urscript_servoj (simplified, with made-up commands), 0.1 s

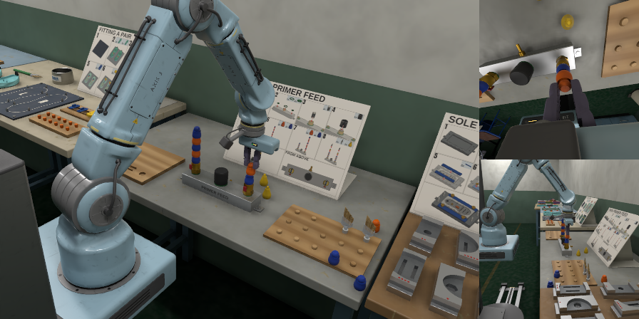R joints 13 28 2 114 -13 44 -21, 505 -89 138, 0 0 -100, -1 -100 0, 17. Torso joints 507. Base. Camera -341 -562 662, 76 45 -47, 54 -84 7
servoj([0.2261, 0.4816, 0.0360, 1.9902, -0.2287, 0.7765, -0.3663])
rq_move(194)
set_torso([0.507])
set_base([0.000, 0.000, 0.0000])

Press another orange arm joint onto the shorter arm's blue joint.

servoj([0.2262, 0.4865, 0.0360, 1.9931, -0.2259, 0.7662, -0.3640])
rq_move(227)
set_base([0.000, 0.000, -0.0003])
